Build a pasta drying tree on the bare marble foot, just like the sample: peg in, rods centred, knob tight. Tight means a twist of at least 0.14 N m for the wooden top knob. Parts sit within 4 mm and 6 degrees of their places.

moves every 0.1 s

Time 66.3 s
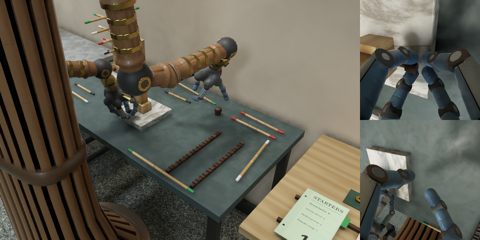C536 R518688568463587534497535407030t500475679i646500658m500525679r356500660e465623476 L442717570526593528509526404017t500518679i519502679m498481679r482500679e340617499

hold
Li462474468
Lm526538469
Li479484486m516521487
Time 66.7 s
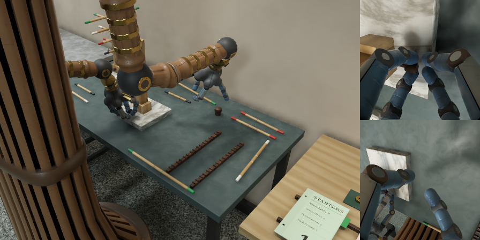C536 R518688568463587534497535406030t500475679i646500658m500525679r356500660e465623476 L442717570526593528509526404016t500518679i518502679m498481679r482500679e340617499

Li502500500m500498500
Li502500500
Li502500500m500498500
Li502499500m501498500
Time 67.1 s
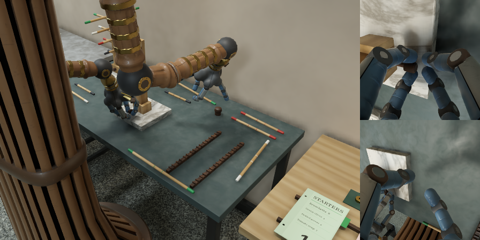C536 R518688568463587534497535406030t500475679i646500658m500525679r356500660e465623476 L442717570526593528509526404019t500518679i522502680m497478680r482500679e340617499

Li502498500m502498500
Li502498500m502498500
Li502498500m502498500
Li502499500m502498500
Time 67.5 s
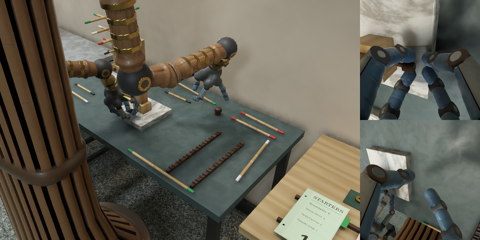C536 R518688568463587534497535407030t500475679i646500658m500525679r356500660e465623476 L442717570526593528509526404022t500518679i524501680m499476680r482500679e340617499

Li502500500m500498500
Li502501500m499498500
Li502501500m498498500
Li502501500m499498500
